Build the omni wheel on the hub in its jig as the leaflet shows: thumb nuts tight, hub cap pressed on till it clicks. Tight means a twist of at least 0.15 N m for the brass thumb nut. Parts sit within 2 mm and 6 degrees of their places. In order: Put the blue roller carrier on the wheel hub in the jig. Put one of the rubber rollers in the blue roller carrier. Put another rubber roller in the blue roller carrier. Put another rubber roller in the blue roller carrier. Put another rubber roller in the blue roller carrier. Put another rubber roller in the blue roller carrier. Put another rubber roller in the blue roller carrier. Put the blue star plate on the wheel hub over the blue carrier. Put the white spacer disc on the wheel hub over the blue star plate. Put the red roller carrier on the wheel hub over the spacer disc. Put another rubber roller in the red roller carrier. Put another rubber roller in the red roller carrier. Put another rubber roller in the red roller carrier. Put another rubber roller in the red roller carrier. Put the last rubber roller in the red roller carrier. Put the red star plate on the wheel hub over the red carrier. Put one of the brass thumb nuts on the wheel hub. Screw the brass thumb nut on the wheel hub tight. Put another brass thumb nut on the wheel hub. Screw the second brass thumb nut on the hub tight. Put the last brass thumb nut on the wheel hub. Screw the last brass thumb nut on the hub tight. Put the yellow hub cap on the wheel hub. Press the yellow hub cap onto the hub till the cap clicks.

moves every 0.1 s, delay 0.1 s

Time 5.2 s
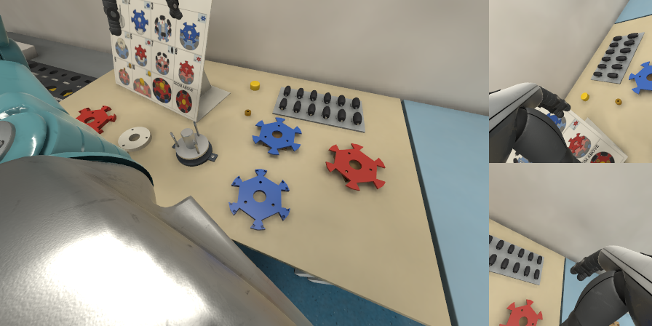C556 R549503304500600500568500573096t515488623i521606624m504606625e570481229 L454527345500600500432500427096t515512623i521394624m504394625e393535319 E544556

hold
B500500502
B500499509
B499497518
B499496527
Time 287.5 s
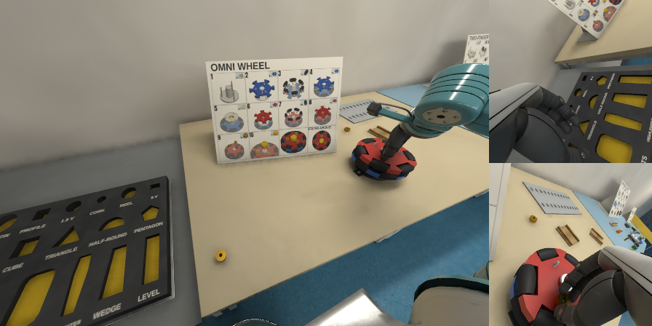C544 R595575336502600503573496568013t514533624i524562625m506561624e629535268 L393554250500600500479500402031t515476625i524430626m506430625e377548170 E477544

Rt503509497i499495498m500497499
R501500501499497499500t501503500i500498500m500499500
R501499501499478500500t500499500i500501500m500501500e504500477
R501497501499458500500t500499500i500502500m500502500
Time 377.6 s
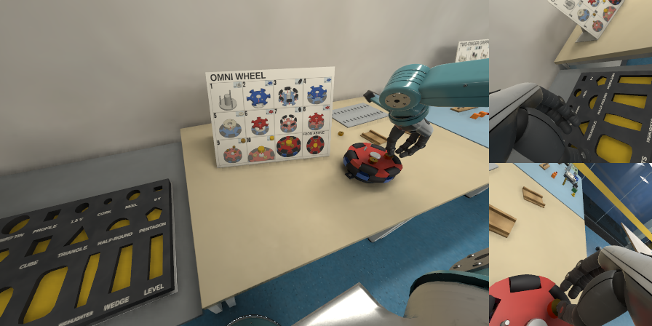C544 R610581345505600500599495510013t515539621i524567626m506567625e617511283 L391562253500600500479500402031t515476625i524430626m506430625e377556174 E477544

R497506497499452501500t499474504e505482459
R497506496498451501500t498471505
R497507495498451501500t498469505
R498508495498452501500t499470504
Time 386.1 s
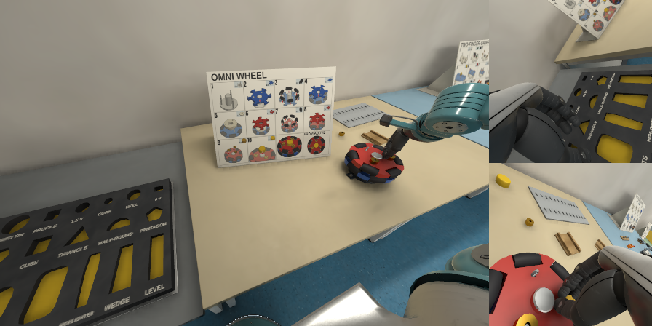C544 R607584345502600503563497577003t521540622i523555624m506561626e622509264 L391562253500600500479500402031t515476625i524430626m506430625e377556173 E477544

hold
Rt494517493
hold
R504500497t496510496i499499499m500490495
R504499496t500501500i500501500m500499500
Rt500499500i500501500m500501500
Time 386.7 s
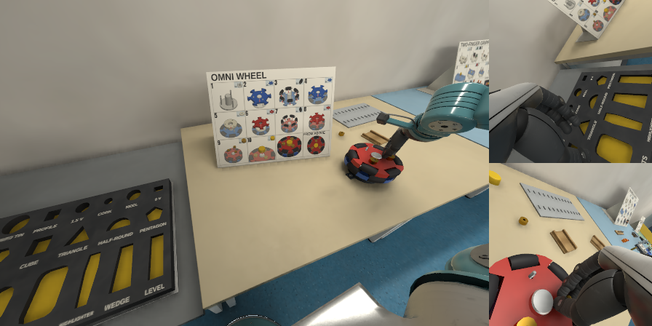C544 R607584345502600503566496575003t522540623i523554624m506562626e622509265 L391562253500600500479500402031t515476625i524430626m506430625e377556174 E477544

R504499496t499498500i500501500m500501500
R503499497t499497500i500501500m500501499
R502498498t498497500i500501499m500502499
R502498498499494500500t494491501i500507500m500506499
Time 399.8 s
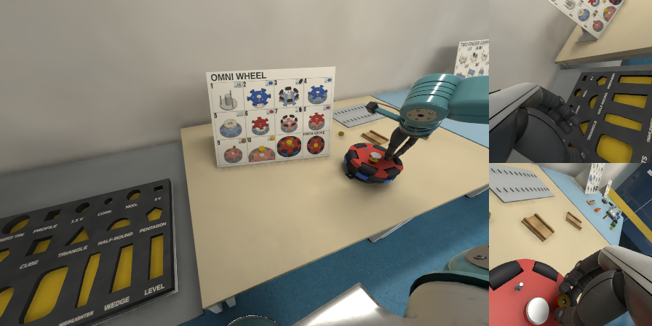C544 R608582345503600502589497546018t513531624i525563625m506564625e623515273 L391562253500600500479500402031t515476625i524430626m506430625e377556174 E477544

R499480500t502495500i499504500m501504500
R499479500
R500484500
hold
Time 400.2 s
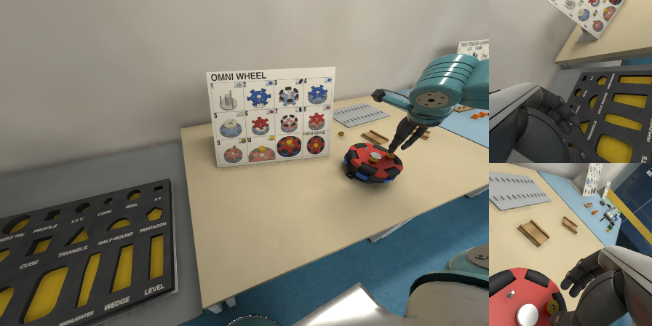C544 R608574344503600502589497546031t515524624i524569625m506570625e622513271 L391562253500600500479500402031t515476625i524430626m506430625e377556174 E477544

R500498500
R500500500
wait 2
B498497502
B494493506
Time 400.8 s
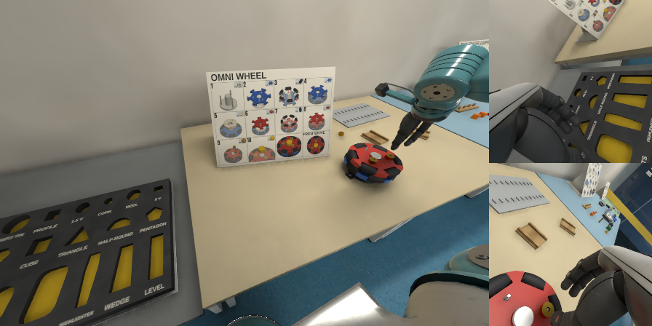C544 R608572344503600502589497546031t515524624i524569625m507570625e622512270 L391562253500600500479500402031t515476625i524430626m506430625e377556174 E477544

B491487510
B487482514
B484478518
B480474523
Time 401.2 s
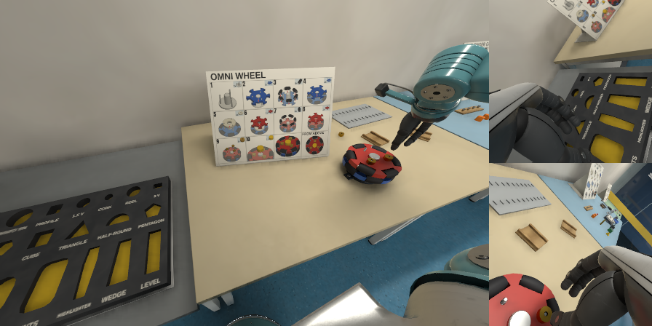C544 R608572344503600502589497546031t515524624i524569625m507570625e624512271 L391562253500600500479500402031t515476625i524430626m506430625e379556173 E477544

B477469526
B475464529
B473461532
B470457536
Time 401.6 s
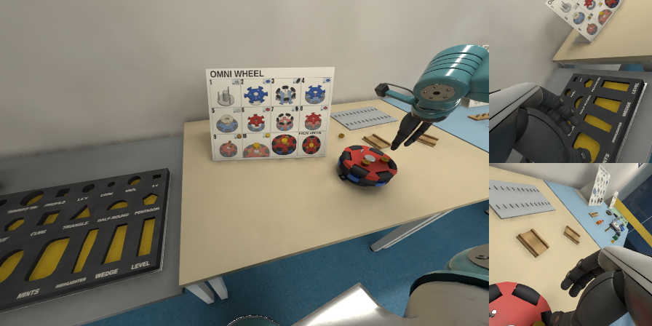C544 R608572344503600501589497546031t515524624i524569625m507570625e623512271 L391562253500600500479500402031t515476625i524430626m506430625e377556174 E477544

B467454539
B465451541
B463448543
B462445545
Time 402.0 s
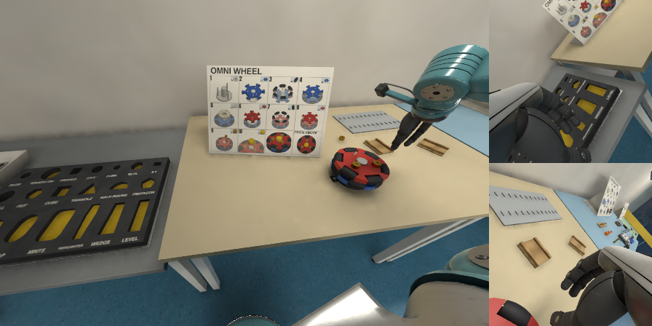C544 R608572344503600501589497546031t515524624i524569625m507570625e622512271 L391562253500600500479500402031t515476625i524430626m506430625e377556174 E477544

B461443546
B460442547
B459441549
B459440550
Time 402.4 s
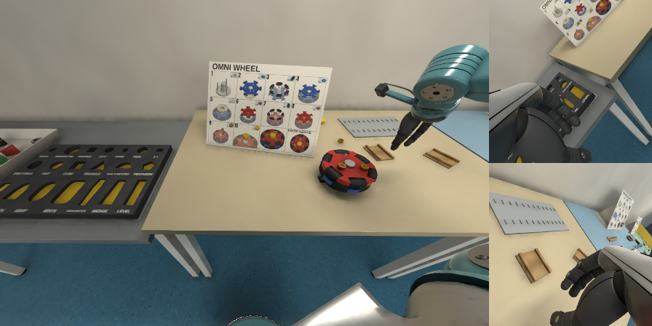C544 R608572344503600501589497546031t515524624i524569625m507570625e622512270 L391562253500600500479500402031t515476625i524430626m506430625e377556174 E477544

B459440549
B459440549
B459440549
B460442548
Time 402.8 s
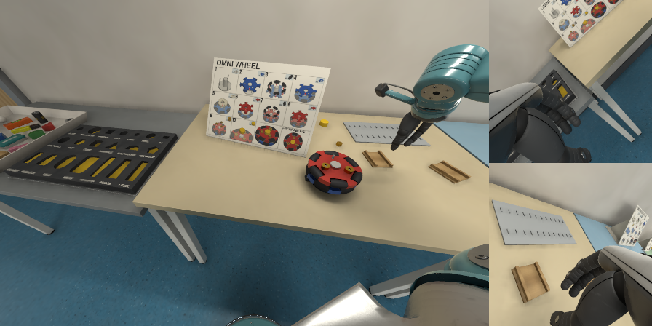C544 R608572344503600501589497546031t515524624i524569625m507570625e622512271 L391562253500600500479500402031t515476625i524430626m506430625e377556174 E477544

B461443546
B462445545
B463447544
B465450542
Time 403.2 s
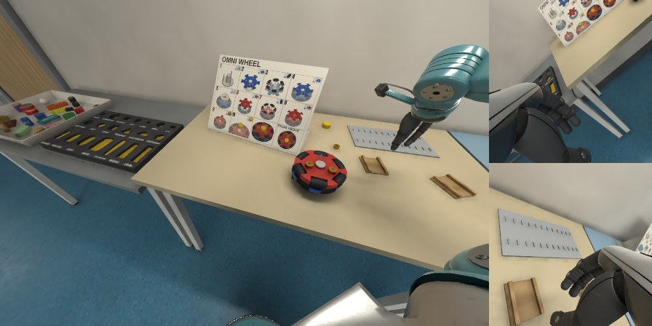C544 R608572344503600501589497546031t515524624i524569625m507570625e622512270 L391562253500600500479500402031t515476625i524430626m506430625e377556174 E477544

B467454539
B469457536
B471460533
B474464530
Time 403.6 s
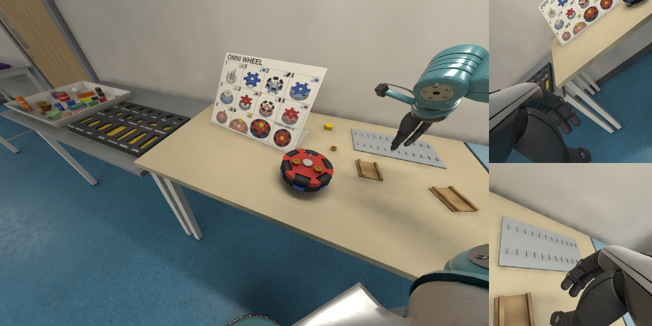C544 R608572344503600501589497546031t515524624i524569625m507570625e622512271 L391562253500600500479500402031t515476625i524430626m506430625e377556174 E477544

B477468526
B480473522
B484477519
B487482515
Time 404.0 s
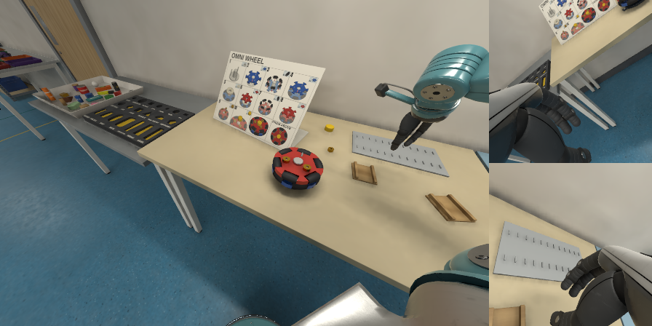C544 R608572344503600501589497546031t515524624i524569625m507570625e622512270 L391562253500600500479500402031t515476625i524430626m506430625e377556174 E477544

B490487511
B494492507
B497496504
hold
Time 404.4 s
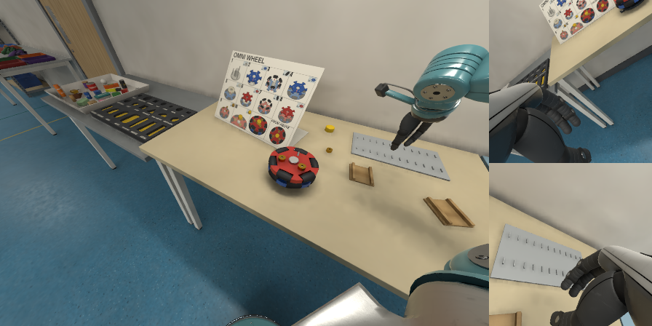C544 R608572344503600501589497546031t515524624i524569625m507570625e622512271 L391562253500600500479500402031t515476625i524430626m506430625e377556173 E477544

hold
hold
hold
R491505509500488500500
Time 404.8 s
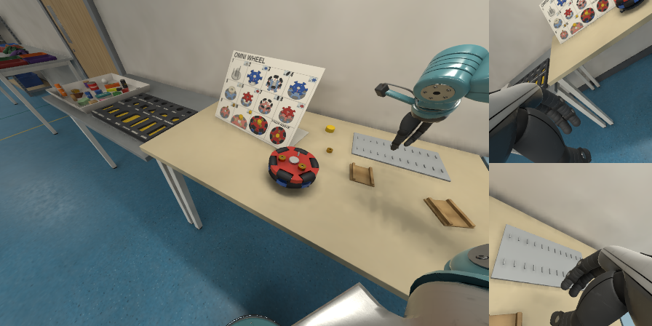C544 R608572344503600502589497546031t515524624i524569625m507570625e622512270 L391562253500600500479500402031t515476625i524430626m506430625e377556174 E477544

R482510518500475500500
R480512521500468500500
R482510519500465500500
R484509516500464500500
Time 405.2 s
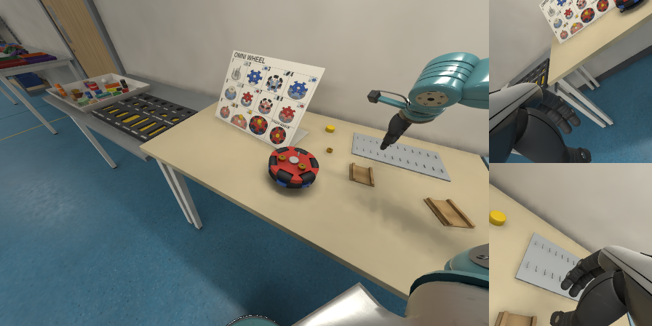C544 R603575349502600502576497565031t515524624i524569625m507570625e623515271 L391562253500600500479500402031t515476625i524430626m506430625e377556174 E477544

R486508515501464500500
R486508515501464501500
R486508515501463501500
R486508515500463500500
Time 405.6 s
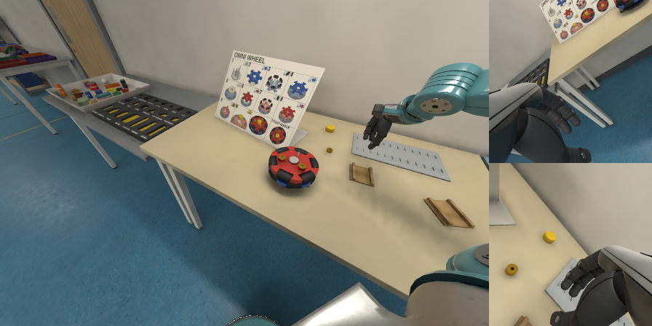C544 R596579356502600503535497594031t515524624i524569625m507570625e624516269 L391562253500600500479500402031t515476625i524430626m506430625e377556174 E477544

R487508514500464500500
R487508515501464501500
R486508515501464501500
R485509516501463500500
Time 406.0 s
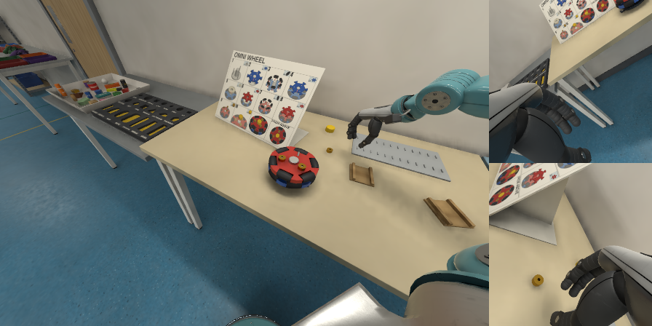C544 R590582363499600503477497597031t515524624i524569625m507570625e625522273 L391562253500600500479500402031t515476625i524430626m506430625e377556174 E477544

R484510517500463500500
R482510519500465500500
R483510518501469499500
R489507511501480499500
